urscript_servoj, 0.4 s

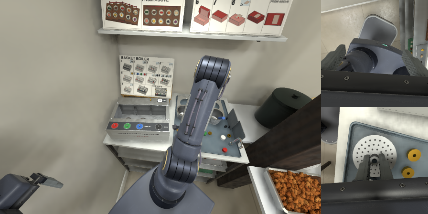R joints 56 21 -17 132 28 16 -153, 164 -421 35, 9 13 -99, 80 -60 0, 16. L joints -42 -12 -4 113 -16 91 60, 250 156 381, 0 0 -100, 34 -94 0, 110. Torso joints 592. Base. Head -47 48. Camera 25 -58 764, 46 -49 -74, -73 -68 0
servoj([0.9820, 0.3686, -0.3037, 2.3062, 0.4963, 0.2723, -2.6682]) # right
rq_move(218) # right
servoj([-0.7314, -0.2014, -0.0645, 1.9750, -0.2861, 1.5868, 1.0411]) # left
rq_move(0) # left
set_torso([0.592])
set_base([0.000, 0.000, 0.0000])
set_head([-0.8195, 0.8394])

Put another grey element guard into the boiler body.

servoj([0.7653, 0.1714, -0.5161, 2.2973, 0.2413, 0.4668, -2.4181]) # right
rq_move(255) # right
set_base([0.000, 0.000, 0.0002])
